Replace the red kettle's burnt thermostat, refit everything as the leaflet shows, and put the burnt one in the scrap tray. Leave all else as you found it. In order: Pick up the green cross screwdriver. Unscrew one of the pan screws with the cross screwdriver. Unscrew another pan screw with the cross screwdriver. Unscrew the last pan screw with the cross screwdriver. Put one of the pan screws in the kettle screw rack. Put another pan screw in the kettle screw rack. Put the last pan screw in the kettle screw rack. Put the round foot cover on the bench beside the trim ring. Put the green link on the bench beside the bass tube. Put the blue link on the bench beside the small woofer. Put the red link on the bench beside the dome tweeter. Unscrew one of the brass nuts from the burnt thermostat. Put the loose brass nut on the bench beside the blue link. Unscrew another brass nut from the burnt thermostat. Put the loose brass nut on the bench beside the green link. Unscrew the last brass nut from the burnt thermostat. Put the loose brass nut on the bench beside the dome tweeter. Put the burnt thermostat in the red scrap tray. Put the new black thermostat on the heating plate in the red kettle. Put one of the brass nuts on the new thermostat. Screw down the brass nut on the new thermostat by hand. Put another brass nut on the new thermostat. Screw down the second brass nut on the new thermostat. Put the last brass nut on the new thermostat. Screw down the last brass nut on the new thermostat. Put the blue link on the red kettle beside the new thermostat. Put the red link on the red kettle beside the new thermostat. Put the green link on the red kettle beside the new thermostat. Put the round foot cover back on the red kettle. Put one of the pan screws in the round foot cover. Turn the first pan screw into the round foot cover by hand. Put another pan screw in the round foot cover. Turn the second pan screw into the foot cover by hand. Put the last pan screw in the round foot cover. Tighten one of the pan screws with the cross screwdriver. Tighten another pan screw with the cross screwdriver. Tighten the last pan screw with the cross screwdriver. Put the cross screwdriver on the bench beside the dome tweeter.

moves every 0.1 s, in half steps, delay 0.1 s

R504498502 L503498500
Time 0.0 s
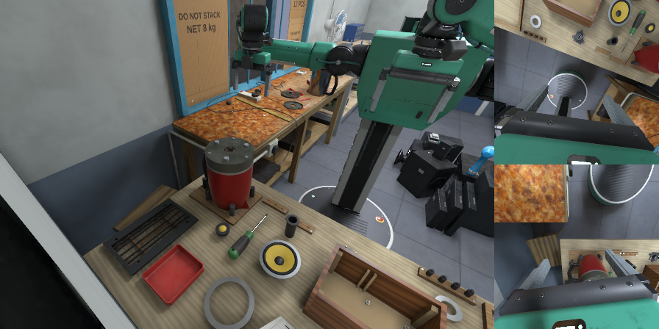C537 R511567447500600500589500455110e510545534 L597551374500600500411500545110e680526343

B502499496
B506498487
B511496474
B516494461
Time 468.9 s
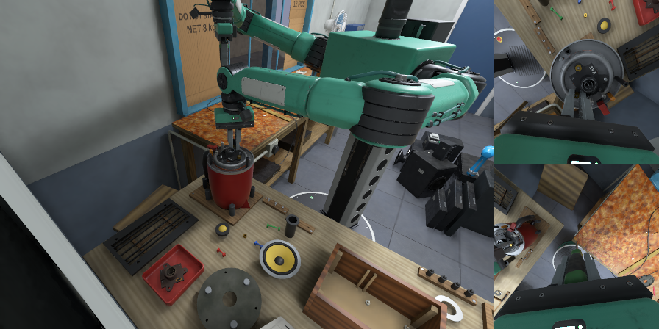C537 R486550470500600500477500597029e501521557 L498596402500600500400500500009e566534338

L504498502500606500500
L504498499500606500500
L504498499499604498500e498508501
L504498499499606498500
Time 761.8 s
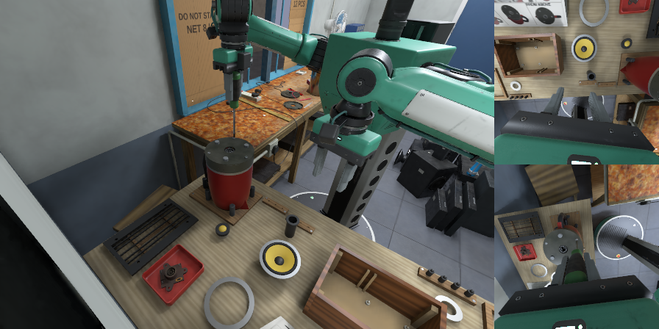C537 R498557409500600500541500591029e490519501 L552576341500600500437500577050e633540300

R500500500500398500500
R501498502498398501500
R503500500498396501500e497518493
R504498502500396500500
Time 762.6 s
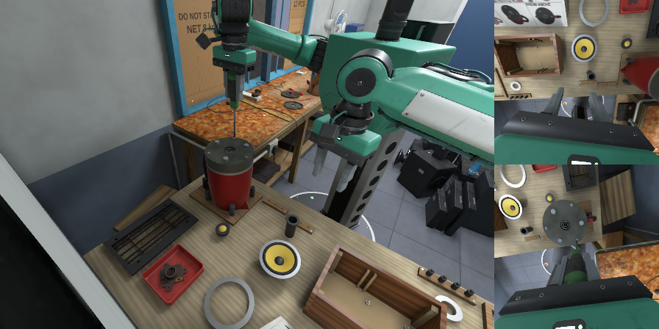C537 R498558408500600500416500554029e489522499 L552576341500600500437500577050e633540300

R500508503
R498510501
hold
hold
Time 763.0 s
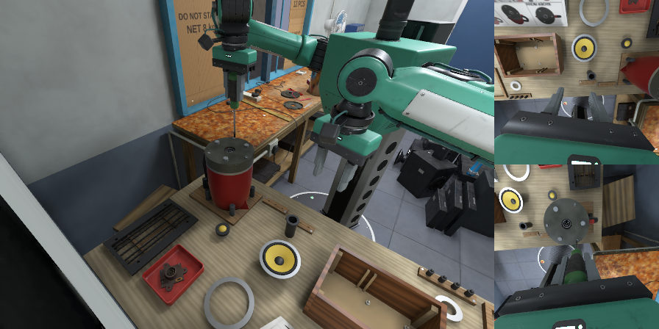C537 R498558408500600500415500553029e489522499 L552576341500600500437500577050e633540300

R500512503498500501500
hold
hold
R498512501500544500500e501494502
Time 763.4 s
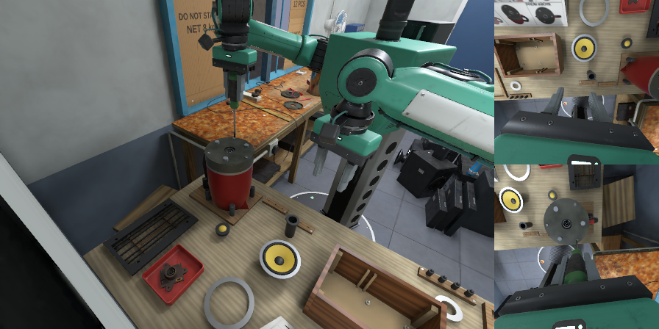C537 R498558408500600500415500552029e489522499 L552576341500600500437500577050e633540300

R497512502500588500500e502488503
R498512504498604501500e501494504
R498512507498606501500e502490506
R498512507500606500500e504486505
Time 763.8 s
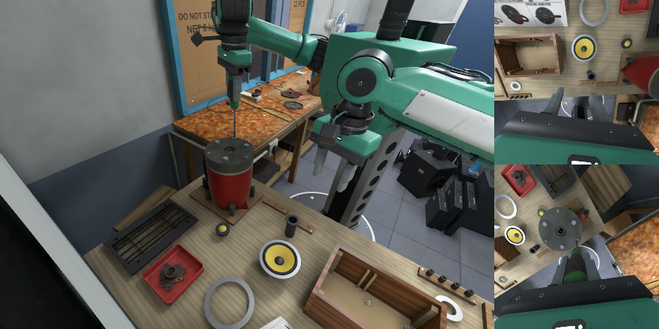C537 R498558409500600499469501595029e490518501 L552576341500600500437500577050e633540300

R498512507500606500500e504488505
R499512506502606499500e504488502
R499512506502606499500e504486502
R502512506502604499500e504486499
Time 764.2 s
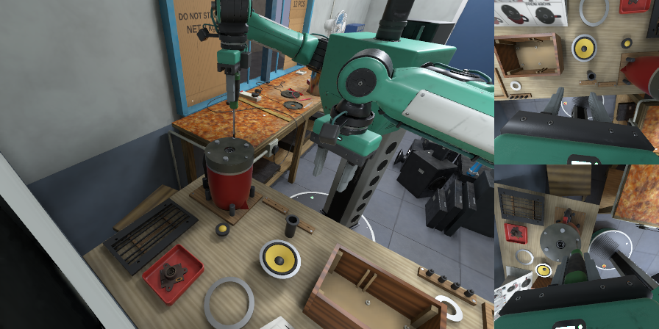C537 R497558409500600499546501589029e491514502 L552575341500600500437500577050e633540300

R504512505502604499500e504486499
R504512505502606499500e506486498
R504514505500606497500e506486498
R505514503500606497500e506486498
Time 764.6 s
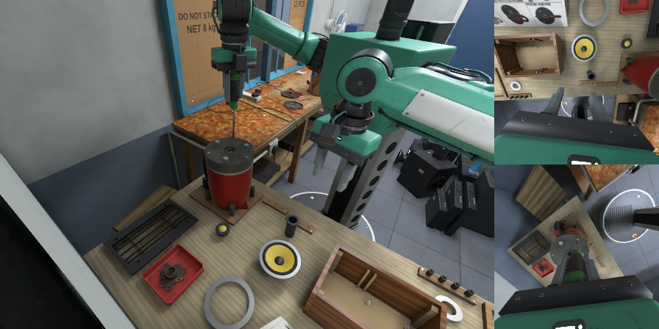C537 R498558409499600499595502530029e493509503 L552576341500600500437500577050e633540300

R504512502500604497500e507484497
R504512502500606497500e507484497
R505512503499606496500e507484499
R505514503499604496500e509482498
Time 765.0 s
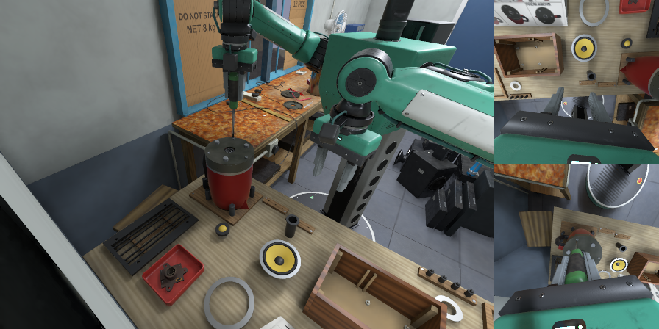C537 R498558409498600500589501454029e496504503 L552576341500600500437500577050e633540300

R504514502499604496500e509482495
R506514501500606497500e511482494
R506514501500606497500e511482494
R506514501499606496500e512480493
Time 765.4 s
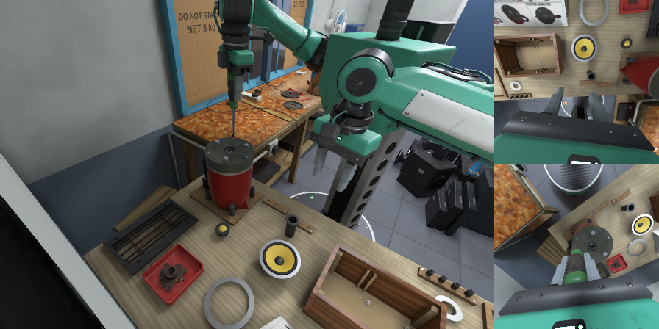C537 R499558409498600500531501405029e499498502 L552576341500600500437500577050e633540300

R503514500498606497500e512480493
R503514500498606497500e512480493
R502512499498598497500e514480492
R500508500499560498500
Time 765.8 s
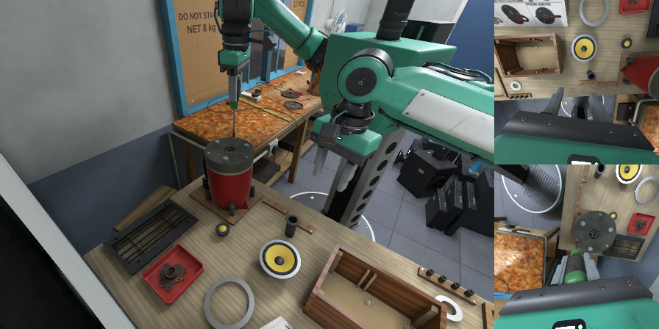C537 R499558409499600500456499410029e503491501 L552575341500600500437500577050e633540300

R500502500499522498500
R500498503
R501496502499496498500
R504494505500458500500
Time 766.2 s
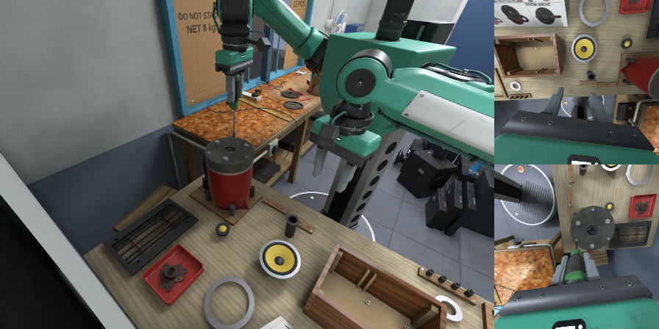C537 R498558408500600500449500414029e503491501 L552576341500600500437500577050e633540300

R504494505500418500500e481526502
R501498507500400500500
R499500506500398500500e480532501
R499500506500396500500
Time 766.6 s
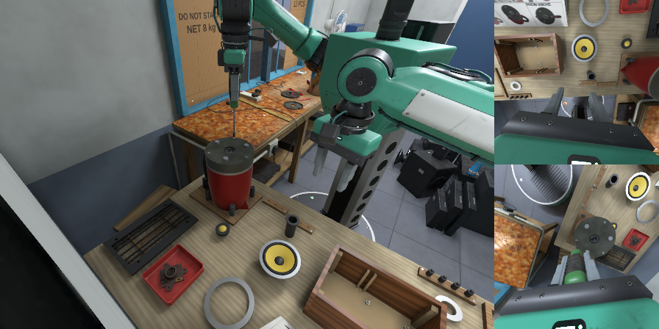C537 R499558409500600500516500401029e499497502 L552576341500600500437500577050e633540300

R501498504500398500500e484530500
R502500506500396500500
R501500504501398502500e485530497
R498498504501398502500
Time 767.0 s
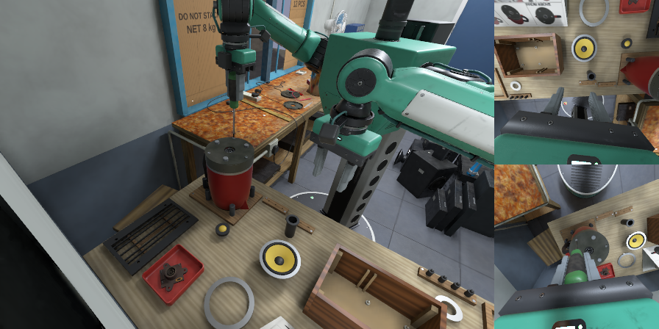C537 R499558409500600500581500441029e496503503 L552575341500600500437500577050e633540300

R498498504500396500500e488526497
R498500504500396500500
R500500503500396500500e489526496
R500500503500398500500
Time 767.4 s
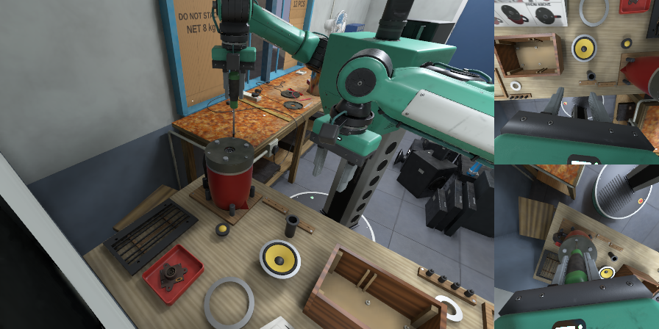C537 R498558410500600500599500516029e493509503 L552576341500600500437500577050e633540300

R500498503500398500500e491526495
R500498503500398500500
R498496501498398501500e492524493
R498498501498396501500
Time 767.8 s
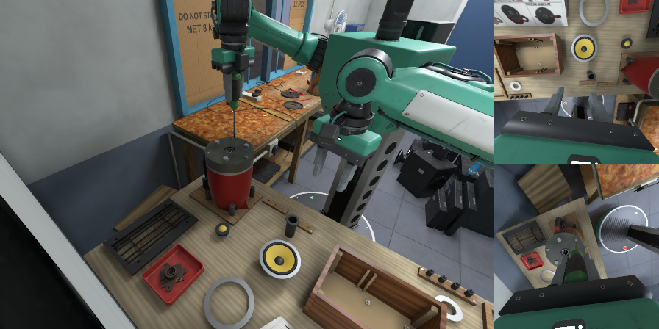C537 R497558410500600500559500581029e491514502 L552576341500600500437500577050e633540300

R500498500500396500500e495518494
R500500500500398500500
R502498499500396500500
R503498500501398502500e495518491
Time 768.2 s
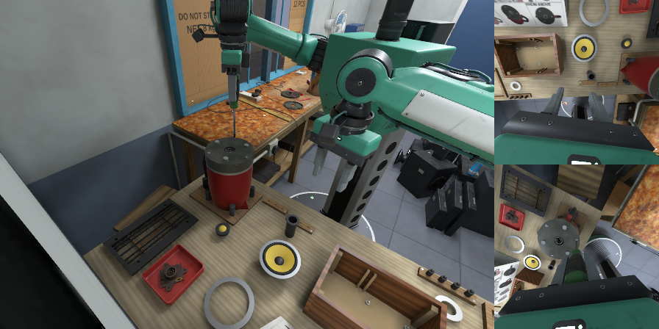C537 R497558409500600500484500599029e490519501 L552576341500600500437500577050e633540300

R503498500498396501500
R504498502498398501500e497516493
R504500502500406500500
R503500500500440500500
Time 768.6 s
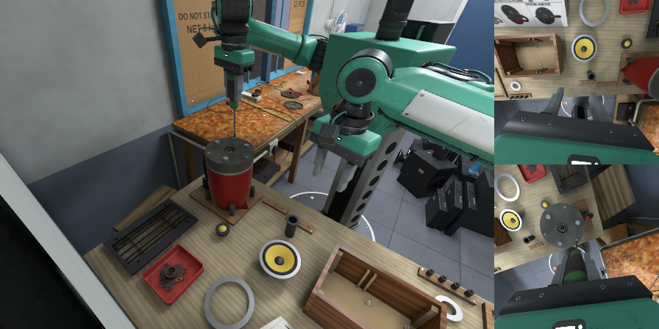C537 R498558409500600500420500560029e489522500 L552576341500600500437500577050e633540300

R501504502500480500500
R501508504
R502510503500500500500
hold
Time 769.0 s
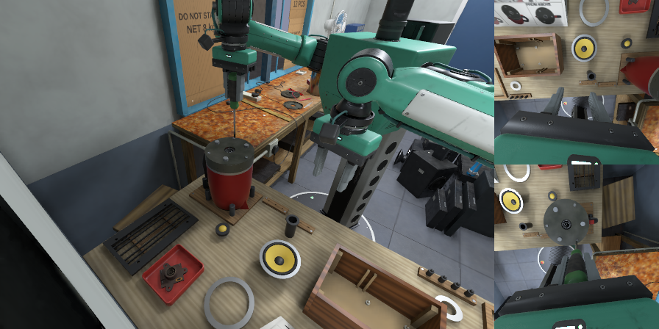C537 R498558408499600499415500552029e489523499 L552575341500600500437500577050e633540300

hold
hold
R500510503500544497500e501494502
R500510503499588498500
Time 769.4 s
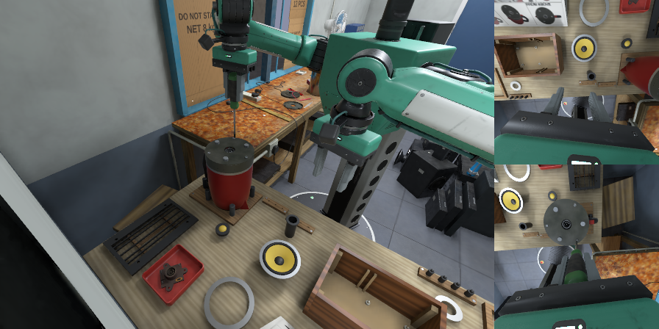C537 R498558408500600500422500563029e489522499 L552576341500600500437500577050e633540300

R501510504500604500500
R501510504500606500500e502490503
R499510506500606497500e502490506
R499510506500604497500e502490503
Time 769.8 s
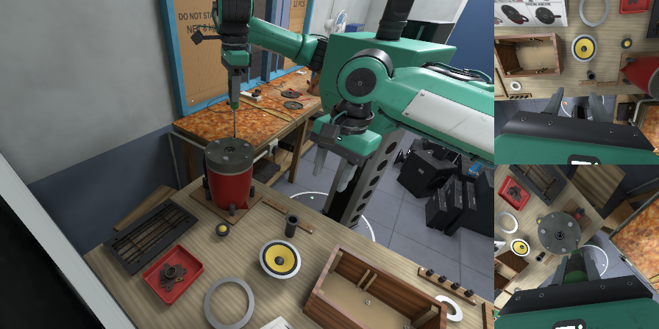C537 R497558409499600499489501599029e490518501 L552576341500600500437500577050e633540300

R502510506500604497500e504486505
R502510506502606499500e504486505
R503510507500608497500e504486502
R503512507500604497500e505486503
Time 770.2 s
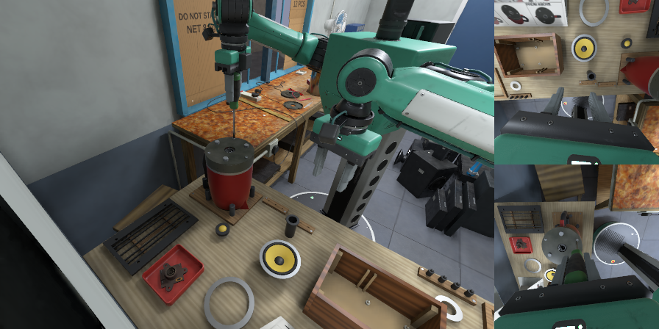C537 R497558409499600499563502578029e491514502 L552576341500600500437500577050e633540300

R505512506500604497500e506486501
R504512505502606496500e506486498
R505512503502606496500e506484495
R505512503502606496500e507482497
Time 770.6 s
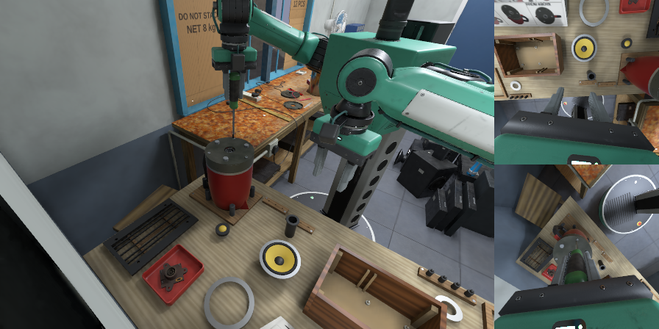C537 R498558410499600499599501511029e493509503 L552576341500600500437500577050e633540300

R505512503500604497500
R507512502500604497500
R506512501500606497500e509482495
R506512501499606496500e511478494
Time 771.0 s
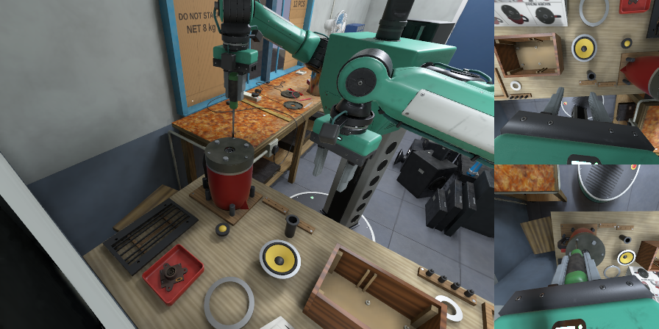C537 R498558410498600500578501438029e496504503 L552576341500600500437500577050e633540300

R504512502499606496500e510480497
R504512502499606496500e511482494
R504512499500606497500e511480494
R504510499500604497500e512478493
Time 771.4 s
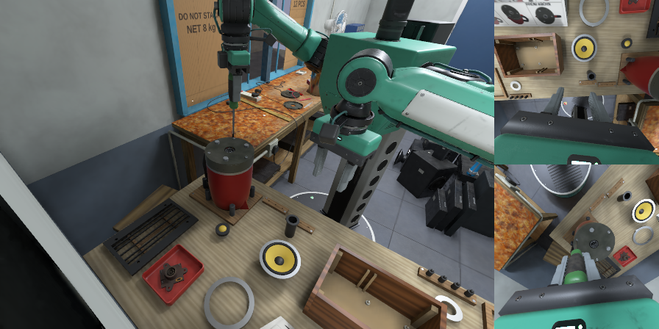C537 R499558409499600500511500401029e499498502 L552575341500600500437500577050e633540300

R503510500499604498500e513478494
R501508502499598498500e513480494
R501502502499562498500e509488495
R501496502
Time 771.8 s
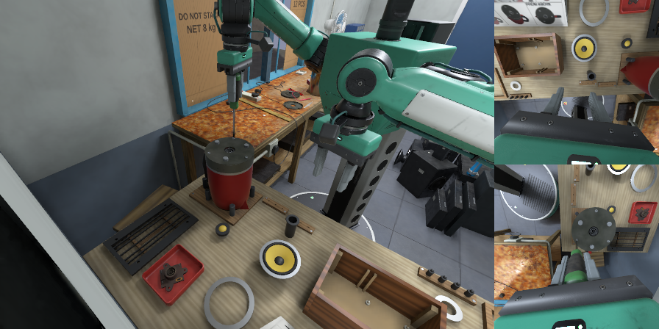C537 R499558409499600500449500414029e502492502 L552576341500600500437500577050e633540300

R502494503
R502494503499494498500
R502496506500458500500
R502498506500418500500e483524501
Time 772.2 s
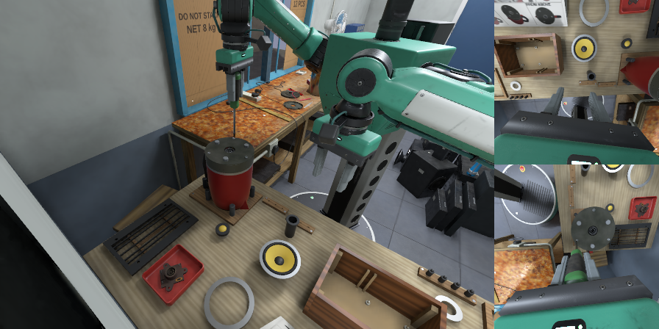C537 R499557409500600500460500408029e501494502 L552575341500600500437500577050e633540300

R502500506500402500500
R501500507500398500500e482532499
R499498506500398500500
R501498504500396500500e484530500
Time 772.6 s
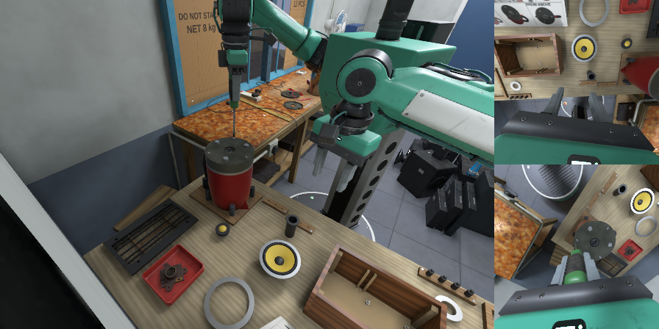C537 R499557410500600500535500406029e498500503 L552576341500600500437500577050e633540300

R501500504500396500500
R501500504500396500500e486528496
R498498504500398500500
R497498502500398500500
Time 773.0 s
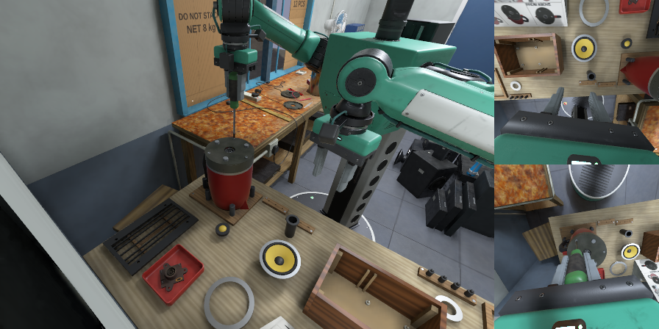C537 R499557410500600500591500458029e495506503 L552576341500600500437500577050e633540300

R497500502500396503500e489526496
R497500502498396501500
R498498501500396500500e492524493
R498498501500398500500
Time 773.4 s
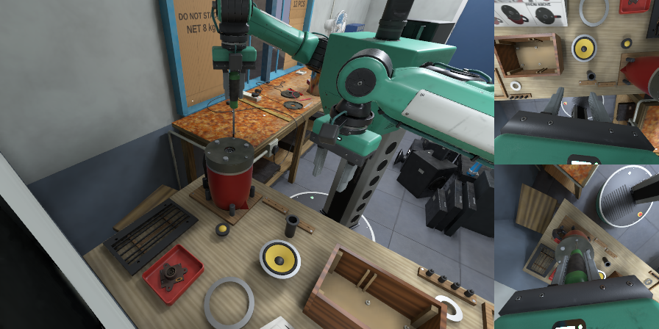C537 R498558410500600500593500536029e492512503 L552576341500600500437500577050e633540300

R497498500501398502500e493522491
R498500501501398502500
R501500502500396500500e494520492
R501498502500396500500
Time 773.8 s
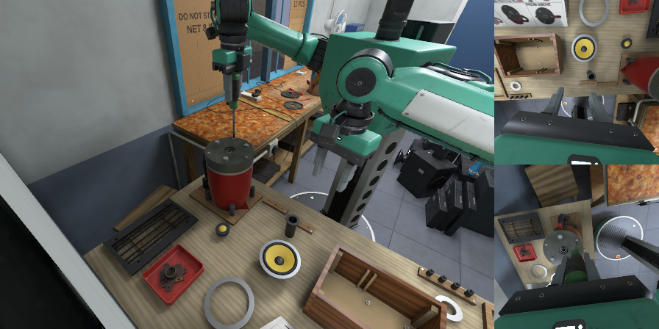C537 R497558409500600500542500591029e491516501 L552576341500600500437500577050e633540300

R503496500498396501500
R503498500500398500500e495518491
R503500500500398500500
R503498500500396500500e495520491
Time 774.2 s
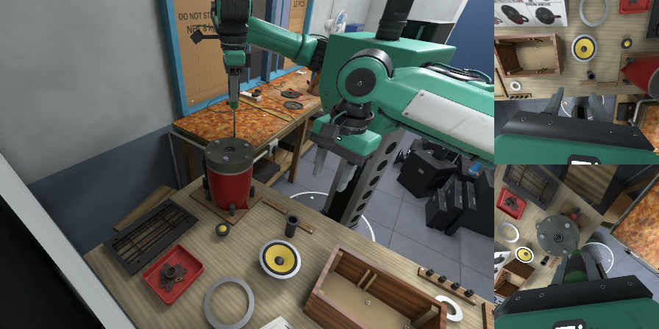C537 R497558409500600500465500594029e490520500 L552576341500600500437500577050e633540300

R504498502500396500500
R504500502500404500500e497516493
R504502502500440500500
R502506503
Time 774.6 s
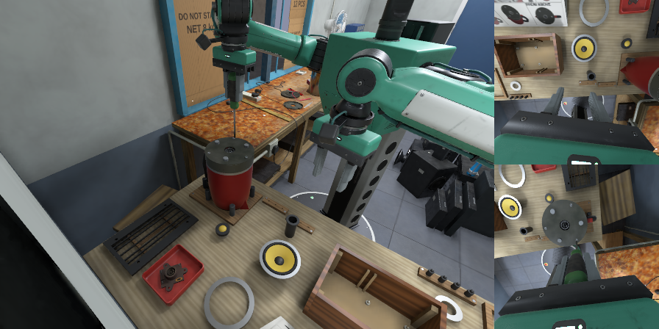C537 R498558409500600500416500554029e489523499 L552576341500600500437500577050e633540300

R501510502
R501512502
hold
hold
R500500500
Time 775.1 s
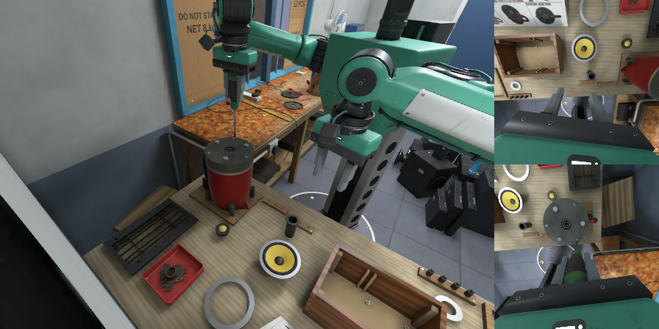C537 R498558409499600500415499553029e489523499 L552576341500600500437500577050e633540300

R502486499
R505480493
R510482490
R511488488500496500500
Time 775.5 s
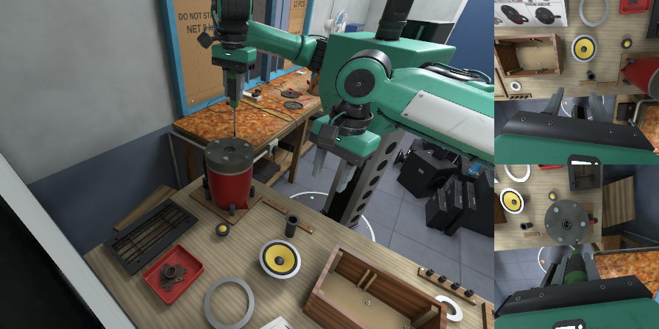C537 R498556407500600500415500553029e490522497 L552576341500600500437500577050e633540300

R508494491500492500500
R505498496
hold
hold
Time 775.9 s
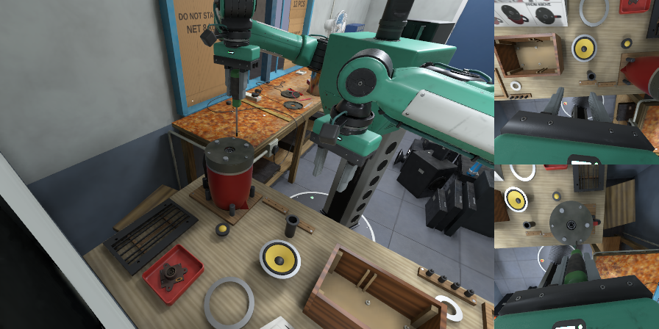C537 R500555405500600500413500550029e490522495 L552576341500600500437500577050e633540300

hold
hold
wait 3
R496502511
R491506517
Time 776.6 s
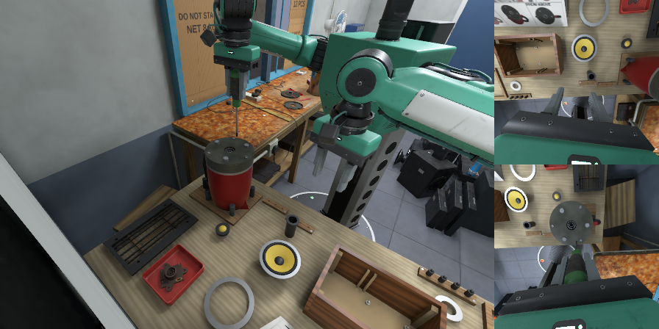C537 R499555406500600500413500550029e490522496 L552576341500600500437500577050e633540300

R489508519e497504515
R491504515e498502514
R496502508e499502506
R501502504
